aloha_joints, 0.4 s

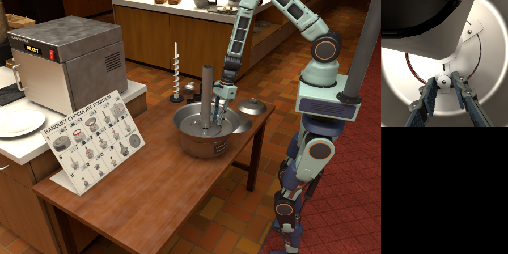R joints 7 47 9 125 69 5 -126, 437 59 140, 13 19 -97, 82 -57 0, 31. Torso joints 454. Base. Camera 151 1313 923, 27 -80 -54, -95 -33 1
[0.124, 0.815, 0.156, 2.179, 1.208, 0.084, -2.194, 0.22, 0.454, 0.000, 0.000, 0.000]

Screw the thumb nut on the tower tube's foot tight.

[-0.023, 0.830, -0.037, 2.083, 0.912, 0.324, -2.352, 0.22, 0.454, 0.000, 0.000, 0.000]
